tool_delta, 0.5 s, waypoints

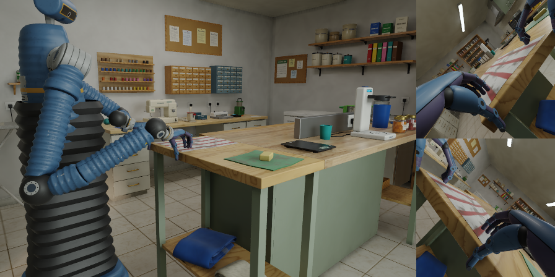R -126 300 1333, 25 87 42, 45 -49 74, 73, tips 15 -3 142, 23 86 142, 6 86 142, -11 87 137. L -283 298 1531, 46 88 15, -83 48 -28, 74, tips 15 3 142, 23 -86 142, 6 -86 142, -10 -87 137. Camera 1210, 0 17 98, 100 0 0

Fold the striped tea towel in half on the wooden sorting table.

R500498505500500500501t500499500i500500500m500500500r500500500 L500502509501500500501t500501500i500500500m500500500r500499500
